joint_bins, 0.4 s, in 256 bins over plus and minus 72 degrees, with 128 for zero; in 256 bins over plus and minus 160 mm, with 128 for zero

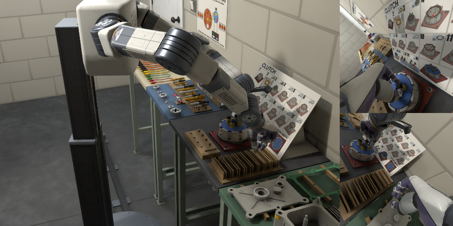R joints 103 51 -145 90 -38 13 130, 566 -297 1022, 0 0 -100, 71 70 0, 10, tips 15 34 124, 23 59 125, 6 59 126, -10 40 66, -21 39 59. L joints 62 -6 -87 54 44 -110 148, 553 5 978, 1 0 -100, -5 -100 0, 5, tips 15 -32 124, 15 -61 125, 7 -44 74, -10 -40 66, -21 -39 59. Torso joints 899. Base. Camera 291 -1412 1746, -2 89 -46, 100 1 -2

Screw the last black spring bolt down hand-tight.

128 128 128 128 128 128 128 27 128 128 128 128 128 128 128 128 128 128 128 128 128 128 128 128 130 126 133 126 129 123 0 129 123 126 129 134 126 128 128 128 128 128 128 128 128 127 128 128 128 128
